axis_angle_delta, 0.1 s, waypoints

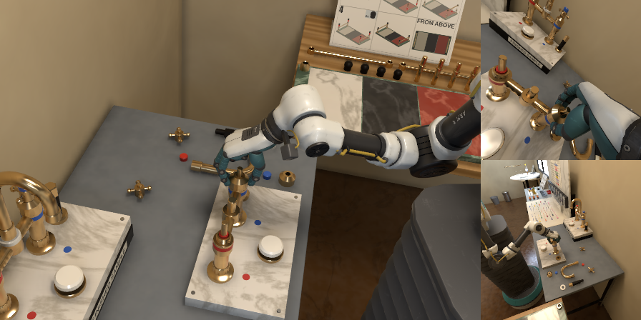R 405 -330 158, 0 1 -100, 98 -18 0, 34, tips 15 21 124, 24 69 126, 6 70 125, -10 43 56, -22 41 51. Base. Camera 531 430 938, -12 -72 -69, -99 8 8

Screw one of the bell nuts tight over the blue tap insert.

position: -0.1 0.0 0.0; rotation: -0.02 0.03 -1.00 22.0; gripper: 2.0; thumb: 0.1 1.7 -0.4; index: -0.1 -0.8 -0.3; middle: -0.1 -0.9 -0.3; ring: 0.0 0.0 -0.1; little: 0.1 -0.1 0.1
base: 0.0 0.0 0.0
